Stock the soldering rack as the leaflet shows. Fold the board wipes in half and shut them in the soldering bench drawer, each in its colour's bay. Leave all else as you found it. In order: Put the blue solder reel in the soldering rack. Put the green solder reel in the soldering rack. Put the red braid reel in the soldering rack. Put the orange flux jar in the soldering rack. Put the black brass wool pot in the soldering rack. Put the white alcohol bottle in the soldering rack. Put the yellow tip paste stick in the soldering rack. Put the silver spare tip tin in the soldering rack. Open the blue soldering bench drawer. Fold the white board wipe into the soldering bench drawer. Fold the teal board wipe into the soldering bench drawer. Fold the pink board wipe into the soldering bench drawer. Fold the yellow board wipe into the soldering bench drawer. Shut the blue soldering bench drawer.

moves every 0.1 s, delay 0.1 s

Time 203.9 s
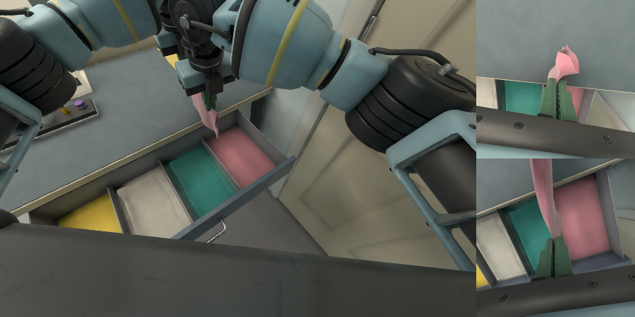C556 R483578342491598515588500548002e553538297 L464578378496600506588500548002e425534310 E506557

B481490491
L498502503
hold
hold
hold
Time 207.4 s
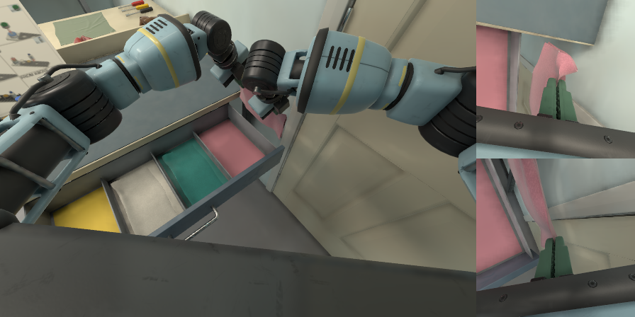C557 R532594354533584543573448544002e581540294 L508594387538585537571448547002e435551309 E506557

R500522500 L499522500e500508499
R499521499 L499521500
R500517500 L499517500
R500511500 L500512500
R500505500
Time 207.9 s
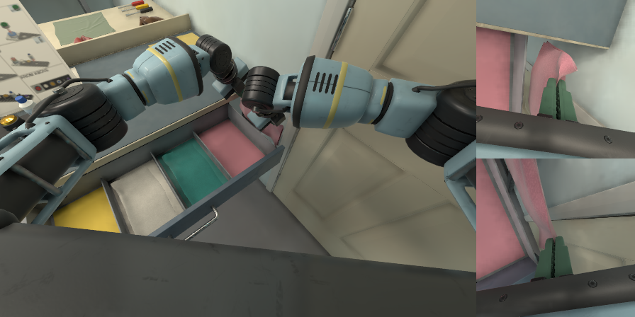C557 R532604354533584543573448544002e580545294 L507604387538585537571448547002e435555309 E506557

hold
hold
hold
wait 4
R500500499 L499500500
R496502496 L495502498
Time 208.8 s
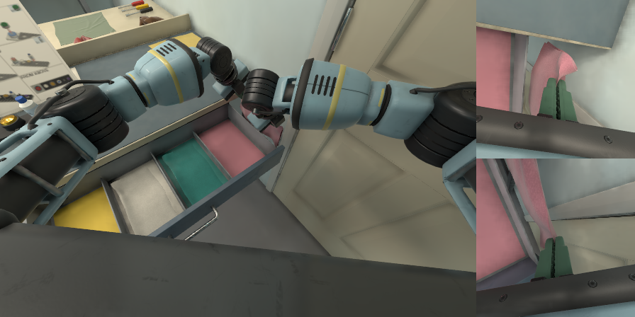C557 R532604354533584543573448544002e580546294 L507604387538585537571448547002e435555309 E506557

R491505493e496507500 L491505494500500501500
R488507491499500501500 L488507491
R487508490 L487507490499500501500
R487508490499500501500 L487508490
R487509490499500501500 L487510491499500501500
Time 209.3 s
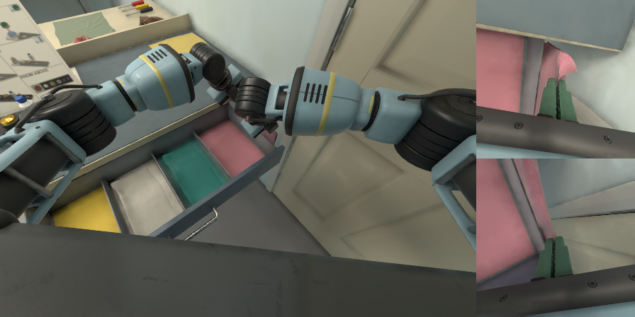C557 R525608350532585542574450545002e577549295 L501607382537586536572449548002e427558308 E506557

R489510491499500502500 L488511491499499502500
R489511491499500502500 L489512491498499502500
R489513492498499502500 L489513492498500502500
R490514492 L489514493499500502500
R492515493499500501500 L490514493499500502500e493502498
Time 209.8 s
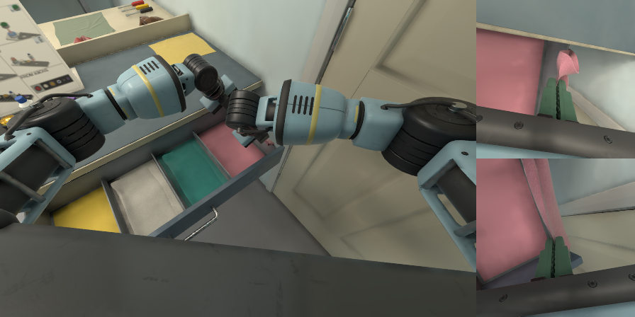C557 R519614345529587540575453546002e574553295 L495614378533588535573453549002e421561306 E506557

R492515493499500502500 L492515493498500502500e495502498
R492515494498499503500 L492515495498500502500e497504498
R493517494497499503500 L492518495498500503500e499506498
R494516495498499503500 L493517496498499503500e501505499
R494517495498500503500 L494517495498499503500
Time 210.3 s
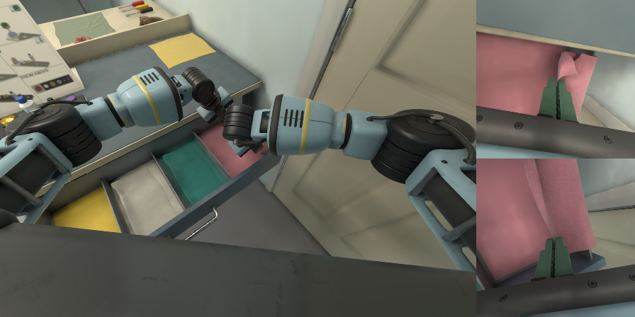C557 R515623342524589538577459549002e572558294 L491623375529590531575458551002e419563305 E506557

R494517495498500503500 L494516495498500503500
R493516495498499503500 L493516496498500503500
R493515494498499502500 L493515495498499503500
R492513494497499503500 L492514494498499503500
R491512493497499503500 L490512494498500503500
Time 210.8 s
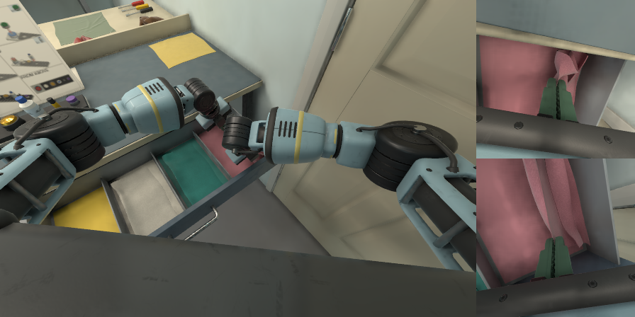C557 R512631339519592534578465551002e571563293 L487631372524593528577464553002e419566304 E506557

R490511492498499503500 L490510493497500503500
R490509492498500503500 L490508492498500503500
R491506492498500502500 L490507492498499503500
R491505493498500502500 L491506493
R491504493 L491504494499500502500
